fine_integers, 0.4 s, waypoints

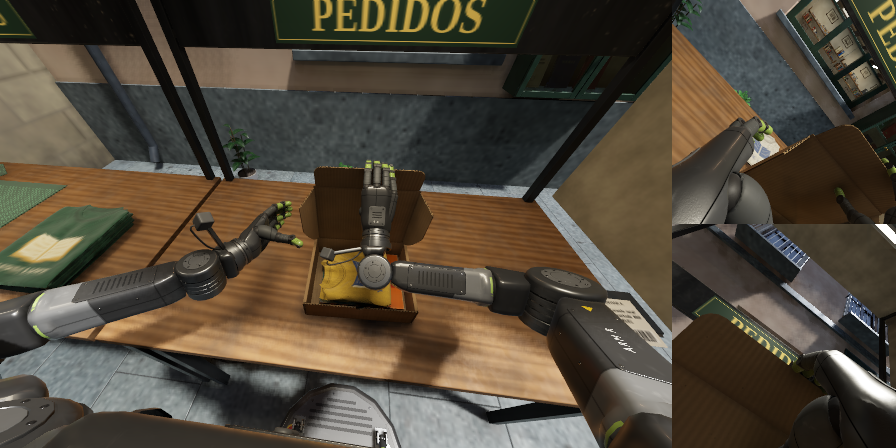R 537 -19 1130, 98 3 -18, 18 1 98, 87, tips 15 -3 124, 21 101 124, 4 96 125, -12 97 122, -28 100 105. L 435 142 1084, 39 -92 -8, -90 -40 19, 96, tips 15 36 106, 21 -129 107, 4 -131 108, -12 -131 105, -31 -125 83. Base. Camera 71 11 1462, 69 8 -72, 11 -99 0
53656,-1910,112950,13207,13666,11351,8710,1528,-336,12442,2111,10133,12393,418,9615,12535,-1239,9702,12152,-2817,10011,10468,43463,14153,108350,16205,-8594,13233,9600,1457,3620,10624,2102,-12936,10687,388,-13062,10813,-1246,-13068,10464,-3081,-12510,8304,0,0,0

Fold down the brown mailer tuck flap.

52052,-1954,111259,13489,13931,11183,7210,1516,-278,12487,2118,8823,12667,422,9633,12535,-1244,9697,12151,-2767,9309,10766,43430,14158,108370,16218,-8586,13220,9487,1453,3552,10687,2144,-12920,10700,382,-12968,10844,-1237,-13028,10468,-3088,-12571,8346,7,-51,0
